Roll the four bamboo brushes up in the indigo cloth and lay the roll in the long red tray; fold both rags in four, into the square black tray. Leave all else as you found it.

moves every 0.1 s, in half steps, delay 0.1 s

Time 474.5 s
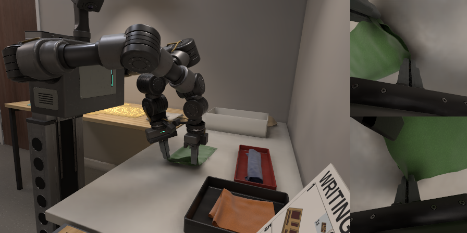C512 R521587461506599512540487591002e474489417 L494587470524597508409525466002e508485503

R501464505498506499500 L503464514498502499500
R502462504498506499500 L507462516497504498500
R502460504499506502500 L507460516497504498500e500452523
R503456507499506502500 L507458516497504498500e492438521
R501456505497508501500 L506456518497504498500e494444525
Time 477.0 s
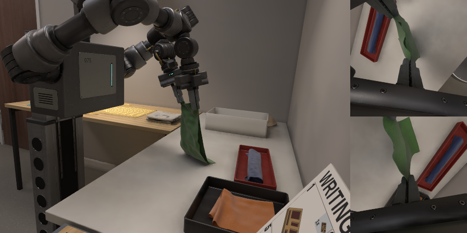C512 R519536463524597501589478541002e463457417 L506534489535590475409539513002e507445555

R488466488504520493500e474464489 L512464500497516493500
R488466486504520493500 L512466500499516495500
R490466485504520493500 L514466497499516495500
R494468487504520493500 L515464495500516493500
R493470489502518492500 L515464495500516493500
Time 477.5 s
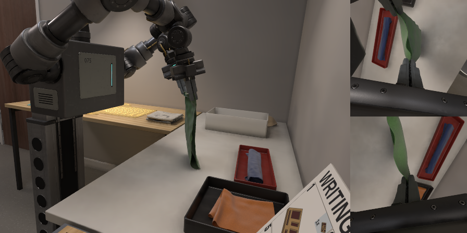C512 R517527460530595499593471523002e457450413 L510524488536588468414545526002e506443564

R494468487502518492500 L515466495500514493500
R494468487505518491500e477474488 L516468493500514493500
R496470484505518491500e472468492 L516468489500514493500
R498468480505518491500e471470490 L519466484500516493500
R499466478506518490500 L520466482502516492500
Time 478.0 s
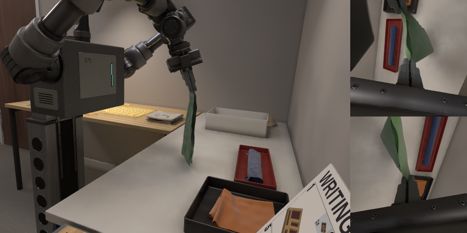C512 R515519456537593497593463507002e451444411 L514515486537585463422550537002e505443569

R500466477504518489500 L522466478502514492500
R500470477504518489500 L522468476501514491500e493492496
R501474482505514491500 L519472476500512493500e493492496
R502476485504512493500 L516474482501510494500
R502482489503510495500 L512480488500508496500
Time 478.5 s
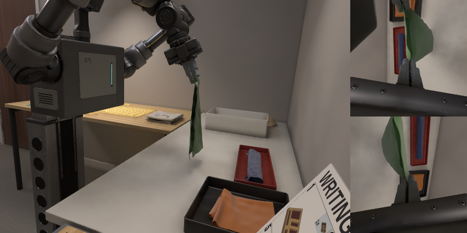C512 R516511450545589496589455492002e446441406 L519508480538584460430554547002e503441568

R500488493502506497500 L508488491500506496500
R500494496501502498500
L501498498
hold
hold
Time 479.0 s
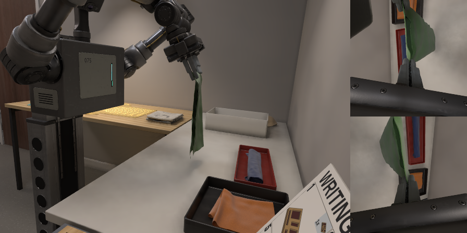C512 R516509449546589496588454489002e445440405 L520506479538583459432555549002e503441568

hold
hold
hold
hold
hold
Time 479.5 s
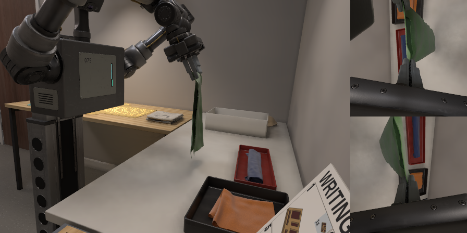C512 R516509449546589496588454489002e445440405 L520506479538583459432555549002e503441568

hold
hold
hold
B500500499
B500500490
B500500474
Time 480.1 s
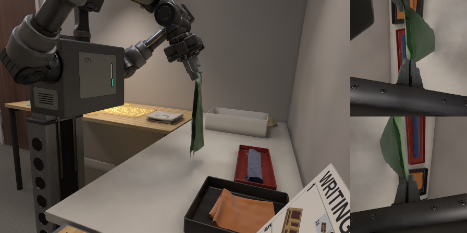C512 R515510448546589495588454488002e444440405 L520506478538583459433555549002e504441567

L499500497 B500500456
R497500493501502498500 L497500493502502501500 B500500445
L497500493 B500500444
B500500453
B500500469
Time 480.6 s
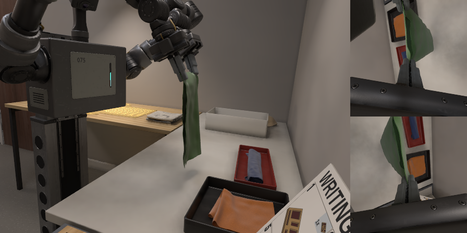C512 R503510426545588487584453472002e425440397 L513506454529584453443554561002e513441545

hold
R503498507 L503500507
hold
hold
L498498499
